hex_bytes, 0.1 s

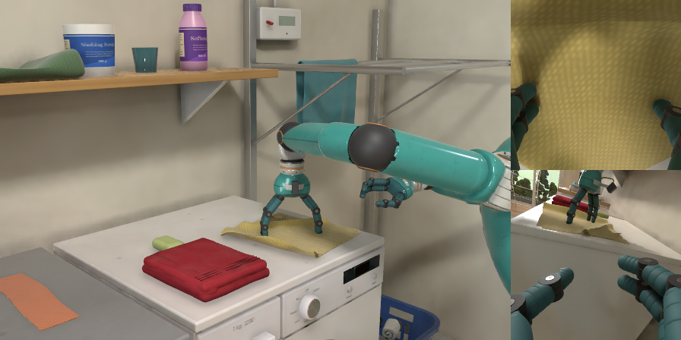R 338 436 1513, -83 10 -55, -55 -33 77, 45, tips 0 -32 145, 12 30 146, -12 30 146. L 88 450 1281, 0 100 0, 99 0 14, 120, tips 0 69 145, 12 -68 147, -12 -68 146. Camera 1317, 0 23 97, 100 0 0

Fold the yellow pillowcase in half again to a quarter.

800800800800800800A3B8008008008008008008008008008178237FF7FF8048D60EC800800800800800800800800800
